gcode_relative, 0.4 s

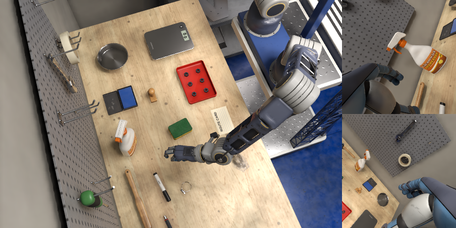R 450 -105 686, 0 0 -100, 100 0 0, 81, tips 13 -10 103, 18 89 104, 3 90 105, -11 90 102. L 755 313 215, 36 -4 -93, -82 47 -34, 54, tips 12 -6 105, 20 -72 105, 6 -72 105, -8 -34 55. Camera 850 623 1503, -10 -35 -93, -95 32 -2

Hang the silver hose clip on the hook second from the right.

T2 G91 G1 X-8.1 Y47.4 Z-56.3 A1.4 B11.5 C-1.5 S57.1
T2 M100 (thumb) 0.0 2.2 0.0
